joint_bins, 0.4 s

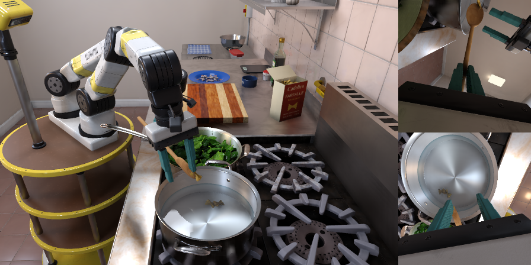R joints 91 34 -29 52 26 86 -6, -42 -801 187, 9 -9 -99, -95 29 -12, 53. L joints -56 62 36 68 48 52 -9, 42 -599 190, -82 -49 -29, -21 -21 95, 11. Camera -427 -1225 624, 63 59 -50, 68 -73 0

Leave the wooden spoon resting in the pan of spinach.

119 122 135 139 131 117 117 126 128 128 128 128 128 128 128 0
